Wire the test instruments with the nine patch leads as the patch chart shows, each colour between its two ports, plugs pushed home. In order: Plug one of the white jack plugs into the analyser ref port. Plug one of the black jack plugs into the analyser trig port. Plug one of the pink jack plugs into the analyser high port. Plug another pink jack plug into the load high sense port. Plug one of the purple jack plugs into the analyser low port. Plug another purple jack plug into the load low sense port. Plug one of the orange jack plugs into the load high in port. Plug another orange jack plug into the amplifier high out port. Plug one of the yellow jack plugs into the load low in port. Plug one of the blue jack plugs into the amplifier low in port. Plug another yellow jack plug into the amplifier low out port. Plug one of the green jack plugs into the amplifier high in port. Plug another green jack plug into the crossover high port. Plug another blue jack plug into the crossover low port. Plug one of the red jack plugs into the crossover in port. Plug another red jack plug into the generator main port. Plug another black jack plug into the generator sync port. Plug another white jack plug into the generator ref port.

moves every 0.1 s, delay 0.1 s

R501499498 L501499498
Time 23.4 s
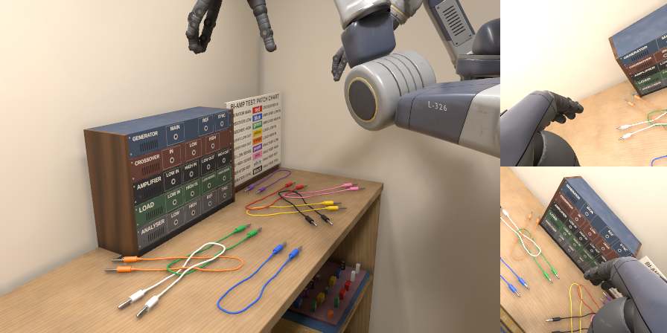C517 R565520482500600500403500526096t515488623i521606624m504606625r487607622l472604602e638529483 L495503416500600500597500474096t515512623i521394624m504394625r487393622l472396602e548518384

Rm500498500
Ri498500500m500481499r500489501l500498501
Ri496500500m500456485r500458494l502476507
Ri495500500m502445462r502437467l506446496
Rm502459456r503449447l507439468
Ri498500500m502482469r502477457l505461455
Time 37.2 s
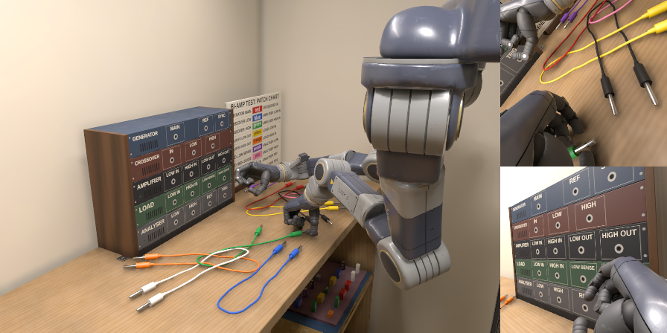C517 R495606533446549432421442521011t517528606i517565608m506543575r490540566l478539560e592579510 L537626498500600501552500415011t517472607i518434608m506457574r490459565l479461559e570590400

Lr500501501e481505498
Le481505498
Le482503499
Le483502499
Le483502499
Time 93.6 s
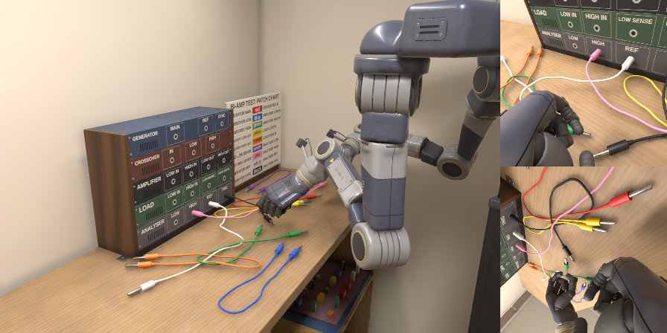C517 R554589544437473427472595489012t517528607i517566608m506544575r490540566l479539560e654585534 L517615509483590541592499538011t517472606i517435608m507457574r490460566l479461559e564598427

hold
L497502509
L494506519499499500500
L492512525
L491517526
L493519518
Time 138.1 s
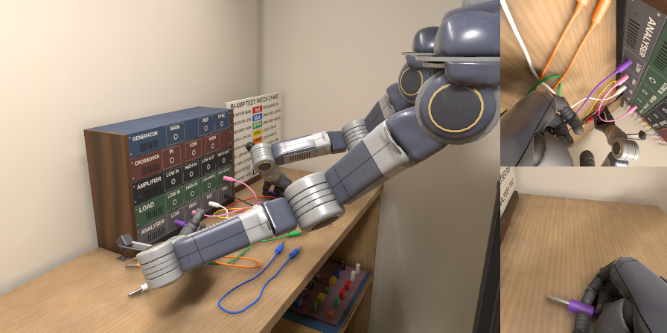C517 R519628574476590537584500555001t518534606i519557607m506543568r490540560l479540555e584569544 L474598461532459585500410456011t518472606i517434608m507457575r490460566l479461559e531574423

Rt502517491m500500497r500501497l500501498
R501499499 L501499501
R502489498m500500497l500501498 L504500508498499501500
R503476497t502515492i503486492m500501498r499501499e503491508 L507500517495498503500
R511463498498499502500t502510495i502490495l500501499e514489513 L511500526492496505500
R519456498495497505500t501508496i501492496m500501499r500501499l500501499e528491515 L513501533490495506500
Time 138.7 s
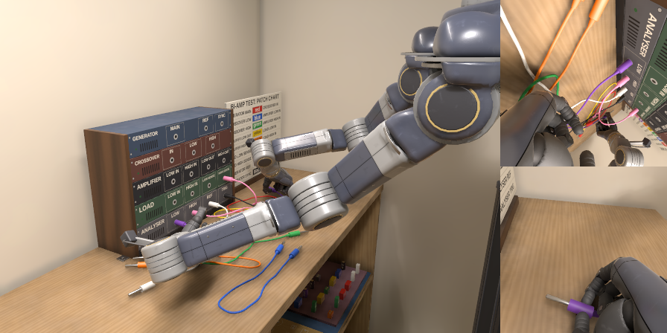C517 R519625574476590536584500555001t518534606i519557607m506543564r490541557l478541552e585568546 L475599464532461586501409458011t518472606i517434608m507457575r490460566l479461559e534574426

R527455497492496507500m500501499r500501499e538494513 L515501537489495507500
R530457493490495508500t501510495i502490494r500502499e542496510 L515502538489494507500
R527459485489494509500t501512494i502489493e538498505 L514502536490494506500
R521461476489493509500t502513493i503487492e528500501 L512501533490495506500
R507465467489493509500t502515491i503486491e512499500 L509501525492496505500
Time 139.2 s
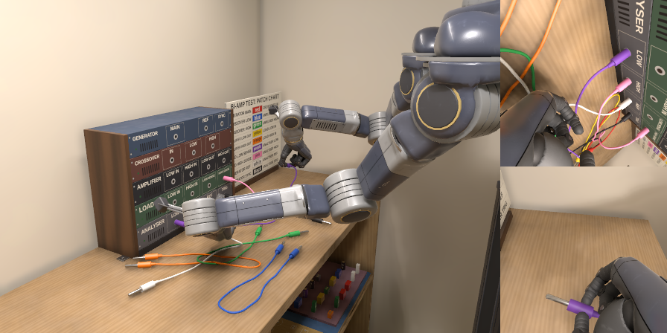C517 R533599570462590520577520560002t518534606i518557608m506545562r490543555l478542550e605565552 L483601486526485595517404480011t518472606i517434608m507457575r490460566l479461559e552576437

R493471461489493509500t502517490i503485490e498493504 L507501517495497503500
R482478459489493509500e487491506 L503500508
R475483459489494509500t502516491e480497502
R470488460489494509500e476503497 L501499499500500500500
R467493461489493509500e476506494
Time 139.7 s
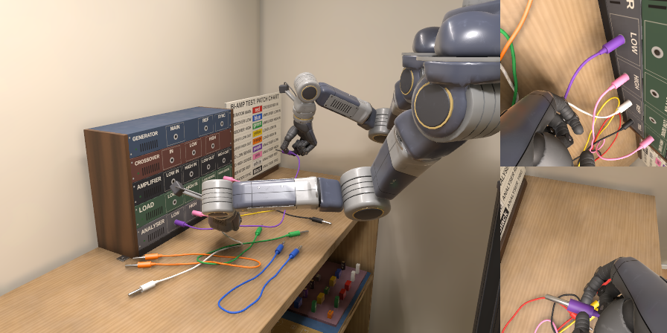C517 R528585549445584496564545563001t517535606i520557607m506545562r490543555l478542550e604563553 L485602495522494597523403489011t518472606i517434608m507457575r490460566l479461559e559576440

R466498462489494510500e477508492
R465502463489494510500e479509491
R465508466489493509500e483512488
R464514469489493509500e487514486
R465522472489494510500e493517485
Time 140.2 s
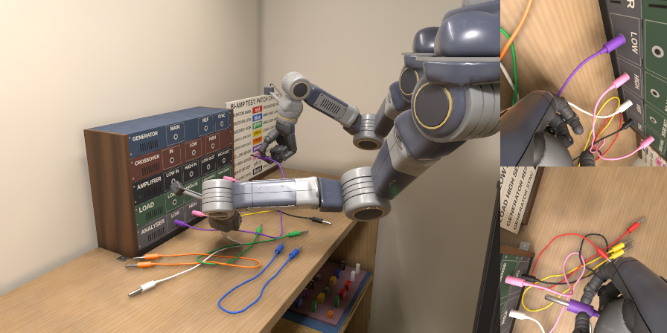C517 R508584528434570472547567558001t517535606i520557607m506545562r490543555l478542550e591567548 L485602495522495597523403489011t518472606i517434608m507457575r490460566l479461559e559576440

R467528477490494510500e498518484
R471529485491495508500e500516485
R475527492493496506500e499511488
R479521500496497504500e495505494
R482515506e492500498
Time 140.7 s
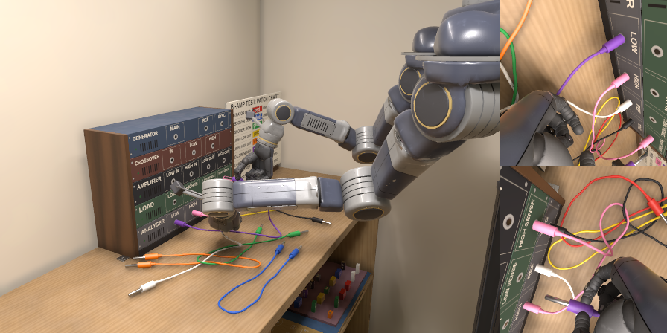C517 R490598517429553454530583548001t517535606i520557607m506545562r490543555l478542550e589575540 L485602495522495597523403489011t518472606i517434608m507457575r490460566l479461559e560576440

R483511509e490497500
R485509509e490495500
R492505504
Rt503515492i502486492
Rt503513493i502488493
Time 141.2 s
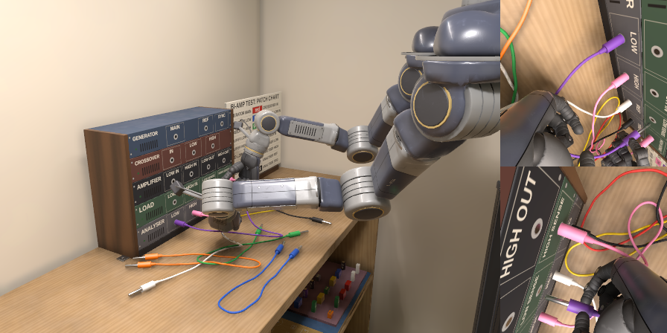C517 R481604521429551452528584547001t517535606i520557607m506545562r490543555l478542550e585574540 L485602495522495597523403489011t518472606i517434608m507457575r490460566l479461559e560576440

Rt502508496i501492496
Rt501507497i501493497
hold
L500500499
R501499499
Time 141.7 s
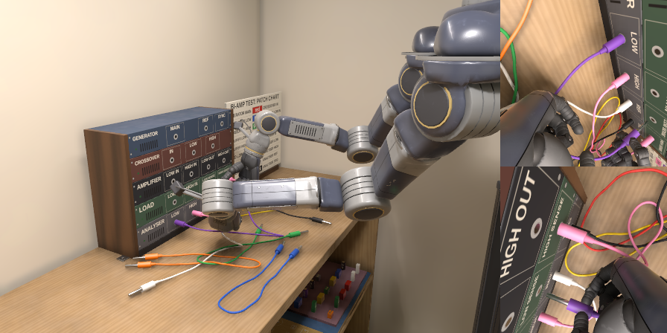C517 R481604521428551452528584547002t519534606i518557608m506545562r490543555l478542550e585574540 L485602495522495597523403489011t518472606i517434608m507457575r490460566l479461559e560576440

hold
L501499498
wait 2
R500498500
R499497502
R498497503
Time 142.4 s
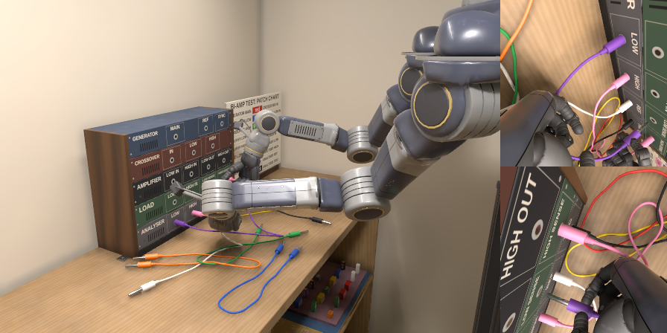C517 R481604521428551452528584547002t519534606i518557608m506545562r490543555l478542550e585574540 L485602495522495597523403489011t518472606i517434608m507457575r490460566l479461559e559576440

R497497502
R497498502
R497499501
R497500500
R497500500501501501500
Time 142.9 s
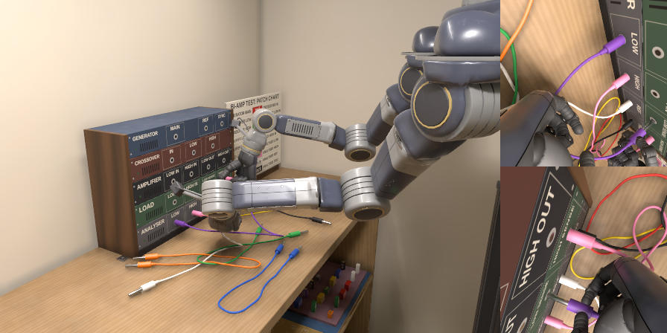C517 R479603523429551452528584547002t518534606i518557608m506545562r490543555l478542550e583573540 L485602495522495597523403489011t518472606i517434608m507457575r490460566l479461559e559576440

R498500500501503503500
R498500499501505503500
R498500500502506503500
R497499500503506504500
R497499501503506504500
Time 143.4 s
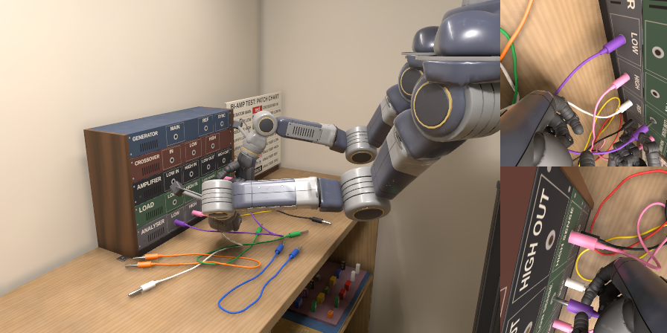C517 R477604524423549459528584547002t518534606i518557608m506545562r490543555l478542550e583574539 L485602495522495597523403489011t518472606i517434608m507457575r490460566l479461559e559576440

R498499501502505503500
Rt501509495i502491494
Rt501511495i502489493
Rt502512494i503488492
Rt502514493i503486492
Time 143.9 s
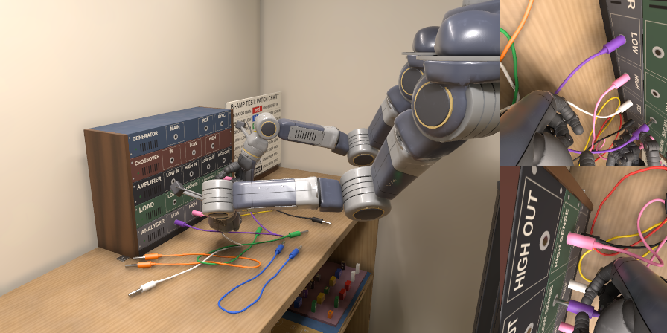C517 R476604524419547465528584547002t518534606i518557608m506545562r490543555l478542550e584576538 L485602495522495597523403489011t518472606i517434608m507457575r490460566l479461559e559576440

R498498501t503516491i504484490
R495498502
R492498504500499500500
R491499505e492492505
R490498506
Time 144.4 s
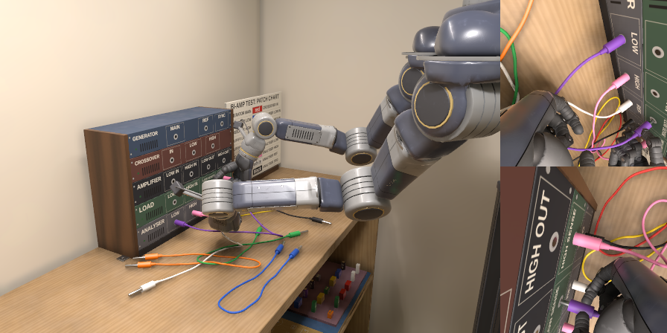C517 R474604525420547464528584547001t518535605i518557608m506545562r490543555l478542550e583575538 L485602494522495597523403489011t518472606i517434608m507457575r490460566l479461559e559576440

R489498508
R488498508
R490498506
R493498505
hold
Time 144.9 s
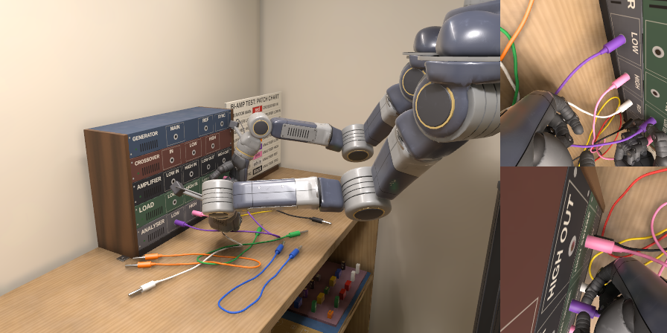C517 R472604526420547464528584547001t517535605i518557607m506545562r490543555l478542550e580573539 L485602494522495597523403489011t518472606i517434608m507457575r490460566l479461559e559576440

hold
hold
R496498504 L505500489
R498498502t502512494i502487493 L511500477
R498498502t501504498i501495498 L518501465
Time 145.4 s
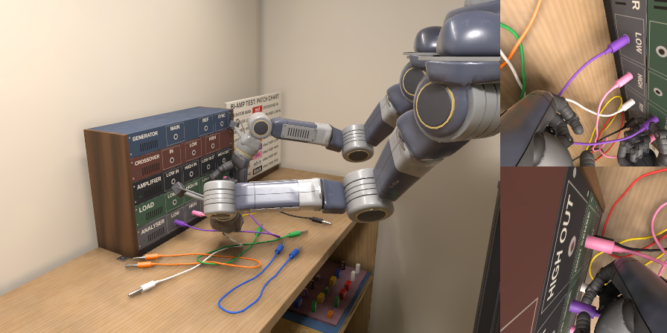C517 R472604526419547464528584547001t517535605i518557608m506545562r490543555l478542550e580573539 L487602491522495597523403489011t518472606i517434608m507457575r490460566l479461559e560577439

Rt499499500i499500500 L523500458500500500500
Rt500497500i496501498 L524499454
R500498502t501496502i499502499 L524499453e516513484
R508493505t501495501i499503499 L525500454e515512485
R516487506501499499500t500495501i498507500m500499505r500498504l500498504 L524499457
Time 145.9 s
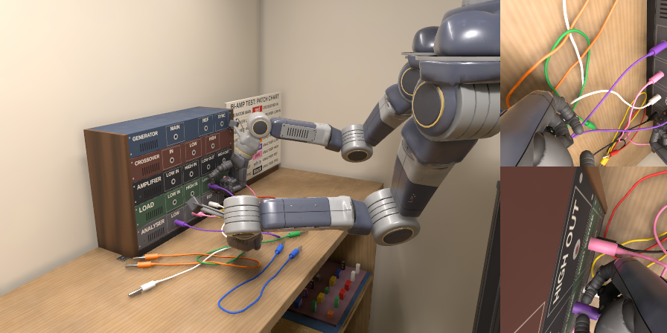C517 R471603527419547464527584547006t517532606i519560608m506545562r490543555l478542550e580573539 L499602468521495598523403490011t518472606i517434608m507457575r490460566l479461559e570585431

R513483497506497498500t501498500i499505500m500498507l500499503 L520499465
R504483487512494496500m500499508r500498507l501498506 L514499475e507508484
R497484480514492495500m500500506r500500504l501499502 L507500486e503506488
R495485479515492494500m500500505r500500502l500500502
R496485479515493494500r500500502l500500502e474479502
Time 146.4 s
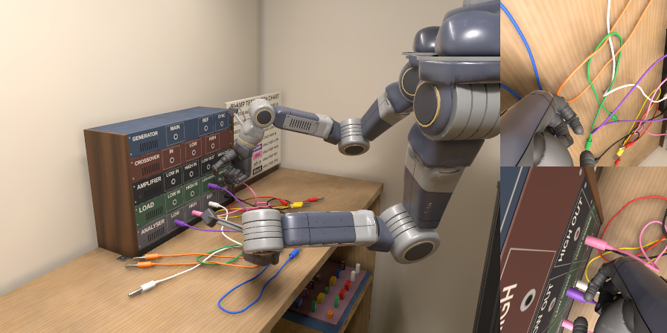C517 R475596524425556466527574561011t517529606i518566608m506543571r490541562l479540556e578569542 L506602454522495597523403490011t518472606i517434608m507457575r490460566l479461559e576590423

R496485479514493495500e474478500
R496487478514492495500r500500502
R496489478514492495500r500500502l500500502
R496496479514493494500
R496504479515493494500r500499501l501500501
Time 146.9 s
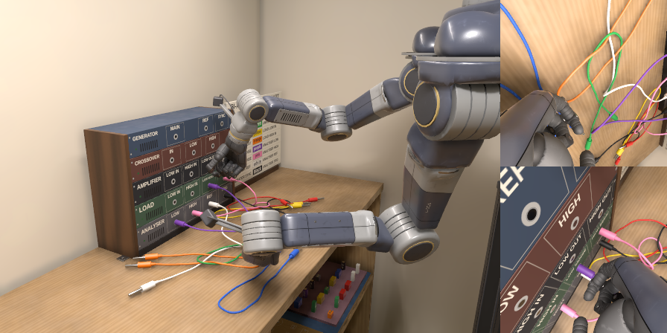C517 R473589512437574474523549584011t518529606i518566608m506543574r490541565l478539559e564558540 L506602454522495597523403490011t518472606i517434608m507457575r490460566l479461559e576590423

R496509478515492495500r500499501
R496511479514492495500e479490484
R496511479514493495500
R496512479514493495500
R497512479514493495500
